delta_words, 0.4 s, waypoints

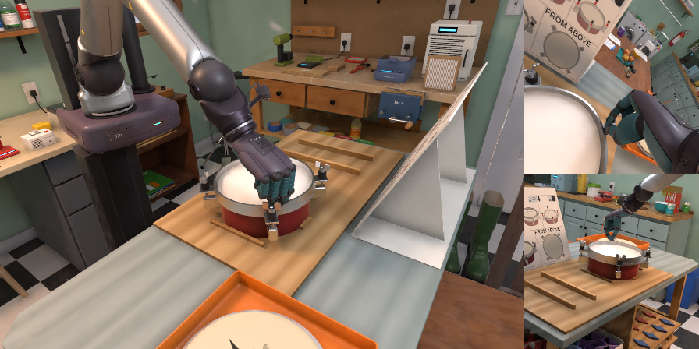R 7 359 518, 0 100 1, 78 1 -62, 0, tips 16 41 122, 17 53 123, 6 45 62, -10 43 56, -22 42 50. Base. Camera 469, -2 50 87, 100 5 0

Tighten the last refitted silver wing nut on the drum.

R right 1 away 2 tipaway 0t500505499i500494498m500500500r500499500l501500500 B500500500
